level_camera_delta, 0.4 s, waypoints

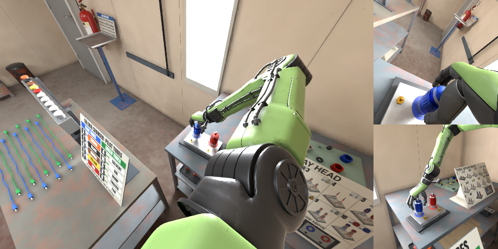R 60 651 518, 2 100 1, -65 1 76, 57, tips 15 11 124, 24 83 126, 6 83 125, -10 40 66. Base. Head -52 50. Camera 1587, 0 77 64, 100 0 0

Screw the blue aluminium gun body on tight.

R500498500498471503499t500500500i500500500m500500500r500500500 B500500500
